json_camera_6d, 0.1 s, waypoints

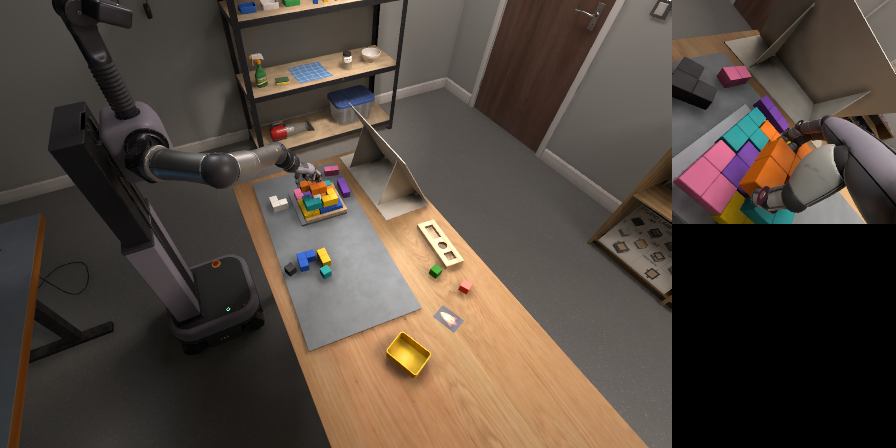R -106 -154 1294, 2 65 76, 93 -29 22, 54, tips 12 6 105, 20 72 106, 5 72 105, -8 36 46. Base. Camera 1820, -1 -65 -76
{"arm": {"position": [-0.106, -0.154, 1.294], "rotation": [-0.360, -0.704, 0.612, 0.933, -0.285, 0.221], "gripper": 0.054, "thumb": [0.012, 0.006, 0.105], "index": [0.020, 0.072, 0.106], "middle": [0.005, 0.072, 0.105], "ring": [-0.008, 0.036, 0.046]}, "base": [0.000, 0.000, 0.000]}

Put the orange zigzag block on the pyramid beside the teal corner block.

{"arm": {"position": [-0.106, -0.151, 1.296], "rotation": [-0.360, -0.704, 0.612, 0.933, -0.286, 0.220], "gripper": 0.039, "thumb": [0.013, 0.033, 0.101], "index": [0.019, 0.059, 0.105], "middle": [0.005, 0.058, 0.103], "ring": [-0.008, 0.035, 0.047]}, "base": [0.000, 0.000, 0.000]}
